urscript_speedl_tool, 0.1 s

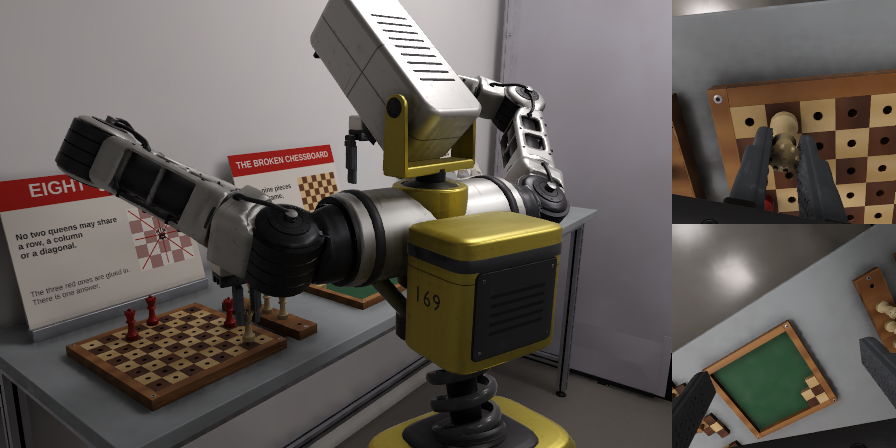R 84 173 1146, 0 100 0, -86 0 -51, 110. L -164 412 975, 0 100 0, -86 0 -51, 19. Base. Camera 488, 0 23 97, 100 0 0

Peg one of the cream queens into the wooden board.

speedl(in_tool([0.000, 0.000, 0.000, 0.00, 0.00, 0.00]), a=5) # right
rq_move(0) # right
speedl(in_tool([0.001, -0.002, 0.042, 0.00, 0.00, 0.00]), a=5) # left
rq_move(255) # left
set_base([0.000, 0.000, 0.00])
